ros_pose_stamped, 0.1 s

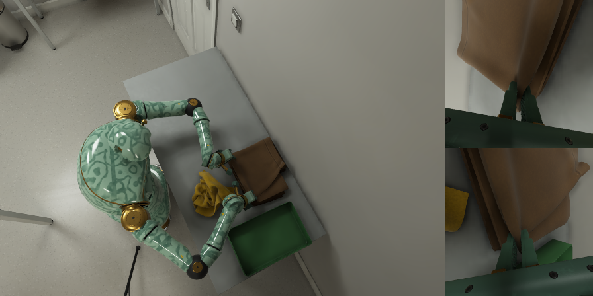R 666 -217 838, 60 18 -78, 75 23 63, 9. L 604 0 840, 61 18 -77, -74 -22 -63, 8. Base. Camera 391 -391 2224, 12 31 -94, 98 -19 6
right_pose: {position: {x: 0.6662, y: -0.2174, z: 0.8384}, orientation: {x: 0.561, y: 0.758, z: 0.265, w: 0.199}}
right_gripper: {position: 0.0087}
left_pose: {position: {x: 0.6044, y: -0.0004, z: 0.8401}, orientation: {x: -0.754, y: 0.565, z: -0.201, w: 0.268}}
left_gripper: {position: 0.0085}
base: {forward: 0.0000, left: 0.0000, turn_left: 0.000}

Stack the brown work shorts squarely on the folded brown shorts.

right_pose: {position: {x: 0.6655, y: -0.2177, z: 0.8386}, orientation: {x: 0.561, y: 0.759, z: 0.264, w: 0.198}}
right_gripper: {position: 0.0279}
left_pose: {position: {x: 0.6037, y: -0.0007, z: 0.8404}, orientation: {x: -0.754, y: 0.565, z: -0.201, w: 0.268}}
left_gripper: {position: 0.0286}
base: {forward: 0.0001, left: -0.0001, turn_left: 0.000}
